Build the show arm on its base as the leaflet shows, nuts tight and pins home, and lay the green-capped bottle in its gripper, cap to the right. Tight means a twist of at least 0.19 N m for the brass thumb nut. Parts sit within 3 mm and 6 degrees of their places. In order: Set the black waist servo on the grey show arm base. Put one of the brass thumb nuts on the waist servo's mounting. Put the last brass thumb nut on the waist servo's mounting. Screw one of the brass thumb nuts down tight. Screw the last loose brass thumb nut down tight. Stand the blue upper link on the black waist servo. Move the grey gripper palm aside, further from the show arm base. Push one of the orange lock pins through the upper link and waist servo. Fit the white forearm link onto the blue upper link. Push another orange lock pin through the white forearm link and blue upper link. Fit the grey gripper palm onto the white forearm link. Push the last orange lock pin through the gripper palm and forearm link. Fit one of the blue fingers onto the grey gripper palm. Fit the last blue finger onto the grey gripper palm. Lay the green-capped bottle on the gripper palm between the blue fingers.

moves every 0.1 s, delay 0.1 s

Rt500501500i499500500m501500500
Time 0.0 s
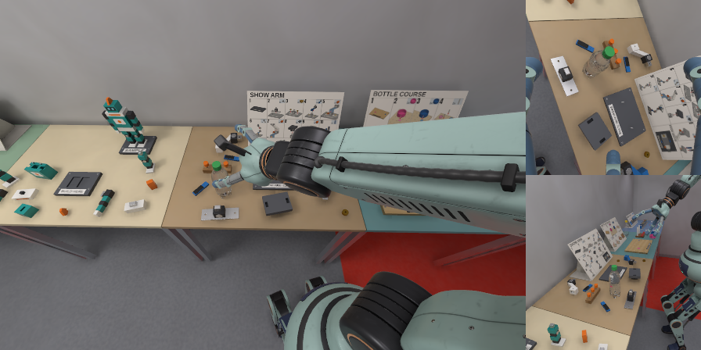C554 R490595328455570556571489570142t500418647i571541647m429541647e568506238

R496502500499499501500t500512500i490494500m510494500
R489504500498499502500
R483506500497498503500t500510499i491495499m509495499
R478508499497497504500t500507499i491495499m509495499
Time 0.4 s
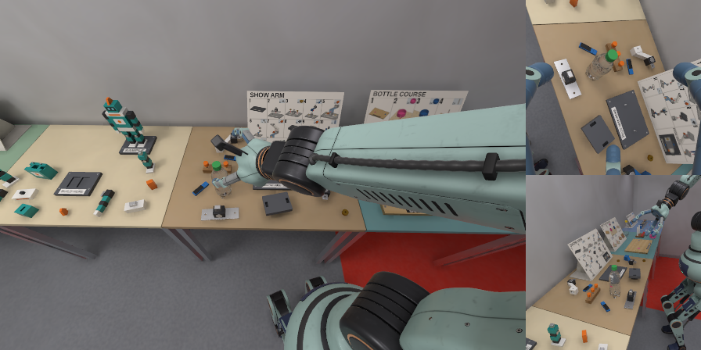C554 R487596328454570555570492571125t500429647i561535647m439535647e566505240

R461516496494496507500t500506500i490495500m510495500
R437527492489493511500t500505500i490494500m510494500
R430532489488492512500t500506500i489494500m511494500
R441530486489493510500t500507500i490494500m510494500
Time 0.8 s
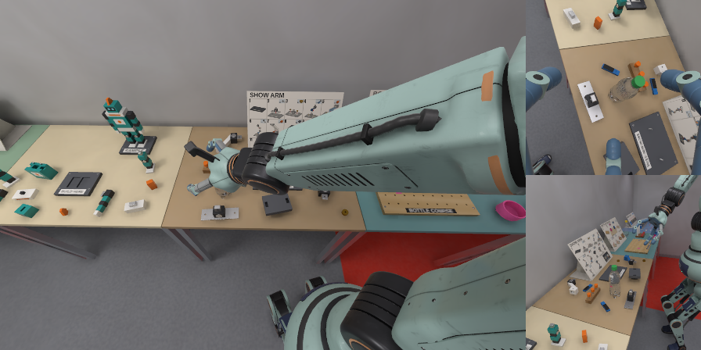C554 R466605325442569543565508576102t500437647i550529647m450529647e556504254

R453526485491494509500t500508500i490494500m510494500
R457526486493495509500t500509500i496497500m504497500
R457529492496498508500t500509500i496497500m504497500
R459532500500502506500t500509500i497498500m503498500
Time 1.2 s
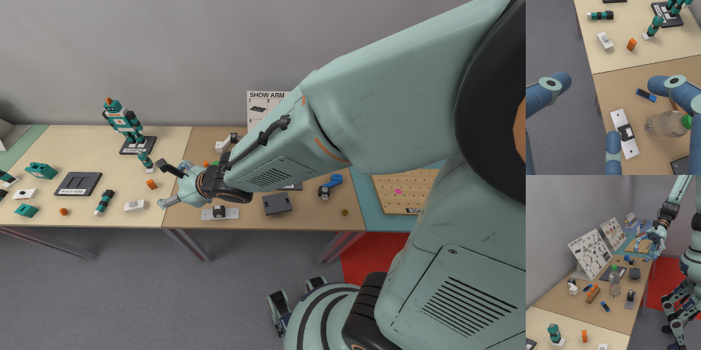C554 R445617319431566530557525578081t500448646i540523647m460523647e537508270

R467537509505506503500t500501500i498499500m502499500
R478541516509510499500t500508499i487493498m513493498
R491542518510512495500t500505500i499500500m501500500
R502542517509513491500t500510499i490495498m510495498
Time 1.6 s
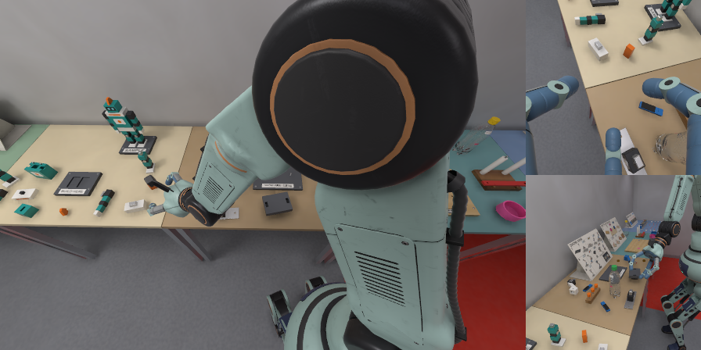C554 R433630323432562539563522574070t500453646i536520646m464520646e517517280

R510539514508513489500t500500501i505503501m495503501
R515538510508512487500
R520536507507511486500m494503501
R523534504506511485500t500499500
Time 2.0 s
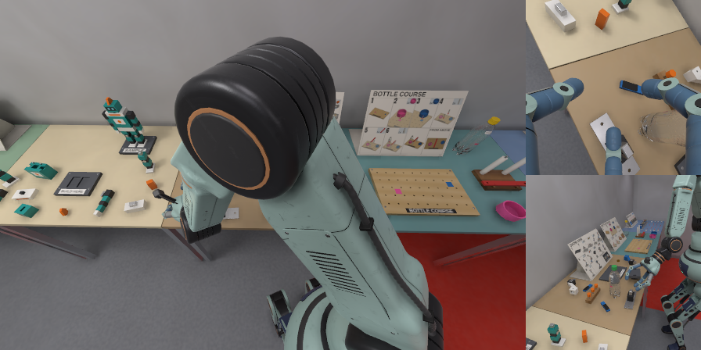C554 R436648329450565557577503563065t500458647i534520647m466520647e502528284

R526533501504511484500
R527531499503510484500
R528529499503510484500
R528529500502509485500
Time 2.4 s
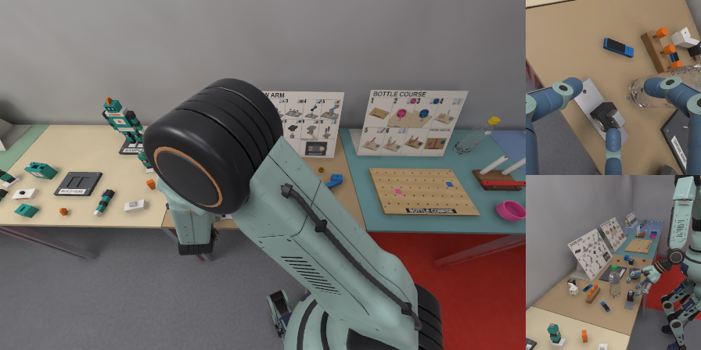C554 R449664331478570568584478549069t500457647i537521647m463521647e491537285

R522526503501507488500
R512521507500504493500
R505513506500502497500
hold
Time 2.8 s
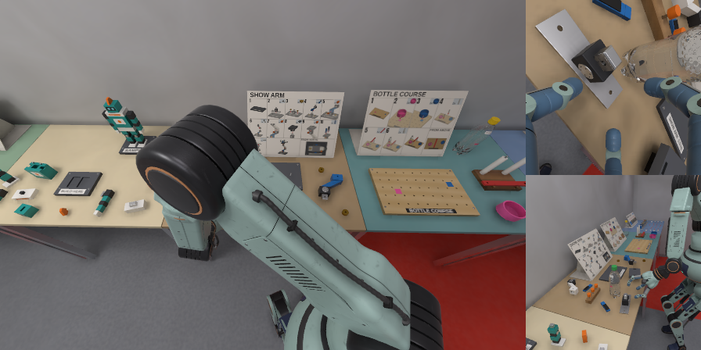C554 R457673332494571570584466542069t500457647i537521647m463521647e485545287

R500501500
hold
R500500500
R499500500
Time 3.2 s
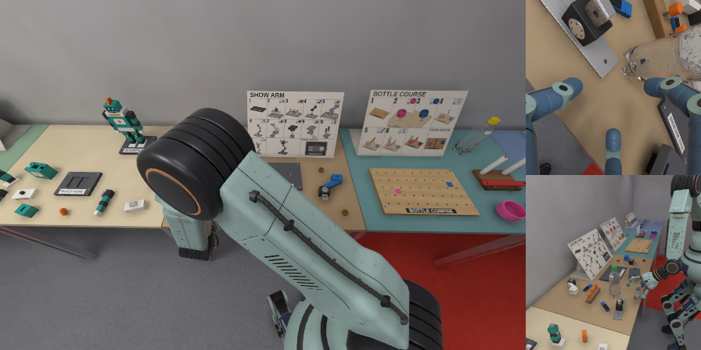C554 R458675333495571570584465541069t500457647i537521647m463521647e484547287

R490498502502498500500
R480497504504495500500
R472498507505494500500
R471500510505494501500
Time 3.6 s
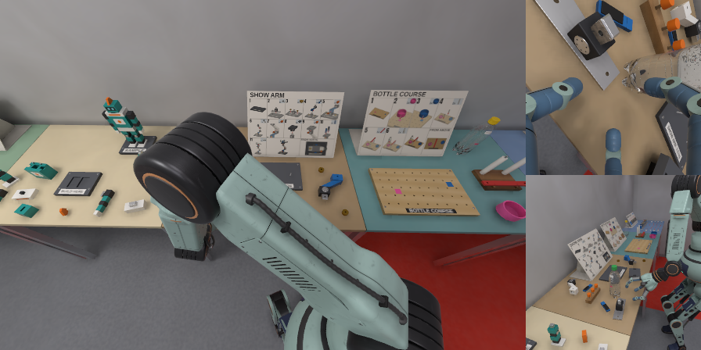C554 R452674334492568573582463544069t500457647i537521647m463521647e483548287

R477503512504495501500
R487507512
R494505508501499500500
hold
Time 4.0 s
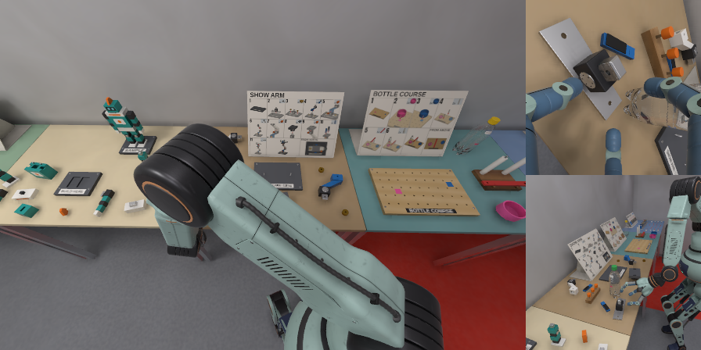C554 R443676339488565575580462546069t500457647i537521647m463521647e480553287

hold
hold
R494500502
R487500505500501500500
R485500505
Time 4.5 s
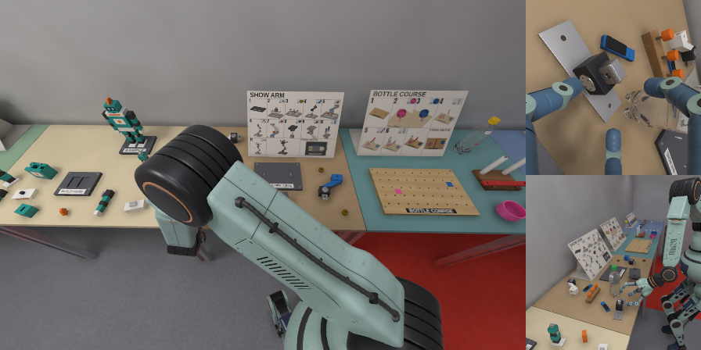C554 R442676340488564575580461546069t500457647i537521647m463521647e480554288

R488500504500501500500
R494500502
R498500501
hold
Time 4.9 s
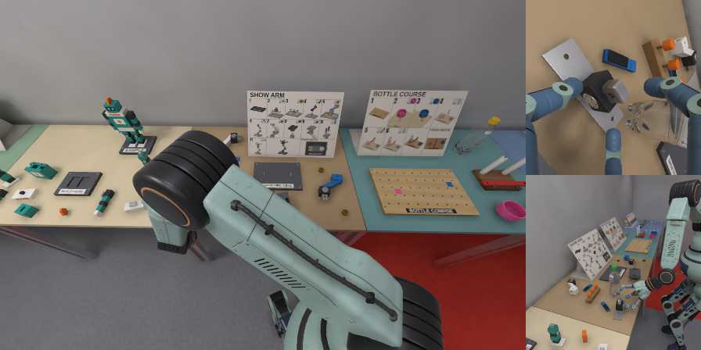C554 R437676341489564576581461545069t500457647i537521647m463521647e478556287

hold
R499506506501500501500
R498511513
R498512515
